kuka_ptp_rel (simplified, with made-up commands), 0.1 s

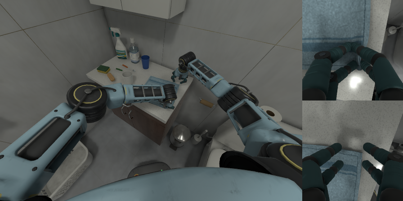R joints 59 35 -52 63 -133 77 -41, 655 -326 916, 33 -11 -94, -48 -87 -7, 36, tips 19 -26 131, 19 26 131, -19 26 131, -19 -26 131. L joints 85 -18 -113 62 -107 55 -37, 482 -190 883, 36 -19 -91, -59 -80 -7, 0, tips 19 2 132, 19 -7 133, -19 3 128, -19 20 129. Torso joints 738. Camera 126 -16 1429, 59 -11 -80, -19 -98 0

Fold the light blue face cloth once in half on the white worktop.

R: PTP_REL {A1 -1.19, A2 0.24, A3 -0.17, A4 -0.23, A5 -0.16, A6 -1.45, A7 -0.03}
R: GRIP(35.9)
